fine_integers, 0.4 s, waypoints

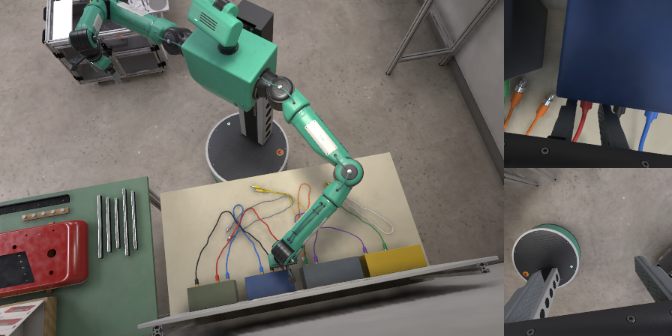R 348 -433 375, 0 0 -100, 0 -100 0, 110. L 596 585 84, 11 10 -99, 67 -74 1, 26. Base. Camera 728 568 1546, -28 -21 -94, -53 84 -3
34782,-43290,37502,-31408,-12,25,11000,59648,58453,8422,-28796,-11087,-2191,2587,0,0,0

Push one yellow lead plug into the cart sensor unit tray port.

34709,-43321,37522,-31402,-12,-1,11000,54206,53494,11505,-30179,-6505,-3173,3401,-2,-3,1
